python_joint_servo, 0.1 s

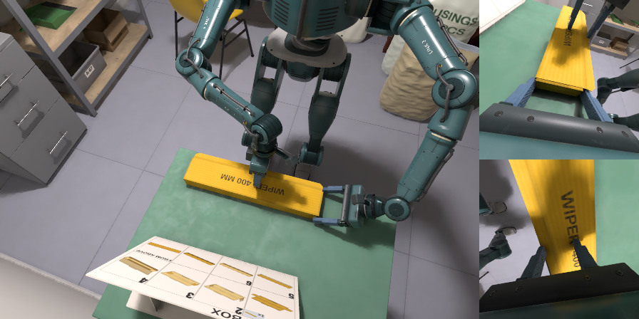R joints 68 9 -79 77 60 -90 -28, 511 -2 47, 14 -3 -99, 99 5 14, 53. L joints 88 35 -143 60 -161 -58 52, 535 196 18, 5 -85 -53, -100 -6 0, 87. Torso joints 388. Base. Camera 906 110 871, -45 -20 -87, -34 94 -4
right.servo_j([1.193, 0.163, -1.384, 1.337, 1.044, -1.565, -0.485])
right.gripper.move(0.053)
left.servo_j([1.531, 0.613, -2.501, 1.044, -2.814, -1.014, 0.911])
left.gripper.move(0.087)
torso.move(0.388)
base.move(0.000, 0.000, 0.000)

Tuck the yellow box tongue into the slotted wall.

right.servo_j([1.196, 0.154, -1.388, 1.312, 1.036, -1.555, -0.497])
right.gripper.move(0.059)
left.servo_j([1.530, 0.611, -2.501, 1.040, -2.814, -1.019, 0.914])
left.gripper.move(0.086)
